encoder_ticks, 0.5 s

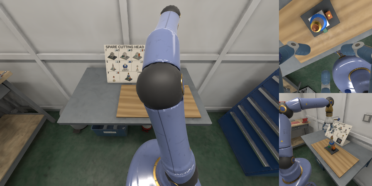R joints -55 24 -75 82 23 91 135, 485 12 280, 1 0 -100, -89 -45 -1, 59, tips 0 -37 139, 33 19 139, -32 19 140. Torso joints 505. Base. Camera 18 147 647, 66 -3 -75, -5 -100 0
1424,2318,1197,2979,2312,3083,3589,59,0,-37,139,33,19,139,-32,19,140,505,0,0,2048

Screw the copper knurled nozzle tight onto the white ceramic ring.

1386,2298,1165,2983,2294,3102,3595,61,0,-38,140,33,19,139,-33,19,140,505,0,0,2048
